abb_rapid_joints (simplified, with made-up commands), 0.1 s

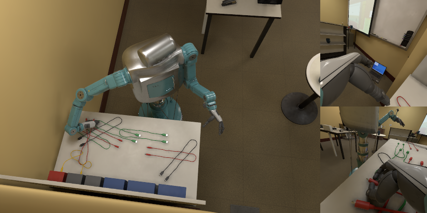R joints -31 61 16 53 106 -102 -106, 59 -555 -3, -50 24 -83, 42 91 1, 4, tips 18 33 107, 18 62 108, 7 43 74. L joints 11 -1 4 124 10 -69 57, 530 198 192, 53 -62 -58, -76 -65 0, 96, tips 15 12 123, 21 -106 124, 4 -106 125. Torso joints 380. Base. Camera 861 -245 1781, -37 11 -92, 39 92 -4
T_ROB_R: MoveAbsJ [-31.1,60.9,16.1,52.8,106.3,-101.7,-106.2], v10, fine, tool0;
T_ROB_R: g_MoveTo 4.3;
T_ROB_R: Set_thumb [18.1,33.2,106.6];
T_ROB_R: Set_index [17.9,61.9,107.8];
T_ROB_R: Set_middle [6.6,43.2,74.1];
T_ROB_L: MoveAbsJ [11.3,-0.9,4.1,123.6,9.9,-68.9,57.0], v10, fine, tool0;
T_ROB_L: g_MoveTo 96.0;
T_ROB_L: Set_thumb [15.2,12.0,123.1];
T_ROB_L: Set_index [21.2,-105.7,124.2];
T_ROB_L: Set_middle [4.1,-106.2,125.3];
Set_torso [379.5];
Set_base [0.0,0.0,0.0];

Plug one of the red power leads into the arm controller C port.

T_ROB_R: MoveAbsJ [-30.6,60.7,15.6,52.4,106.0,-101.5,-106.4], v20, fine, tool0;
T_ROB_R: g_MoveTo 0.5;
T_ROB_R: Set_thumb [19.2,45.2,99.6];
T_ROB_R: Set_index [20.9,47.9,100.8];
T_ROB_R: Set_middle [6.6,43.2,71.1];
T_ROB_L: MoveAbsJ [11.3,-0.9,4.0,123.7,9.8,-69.0,57.0], v10, fine, tool0;
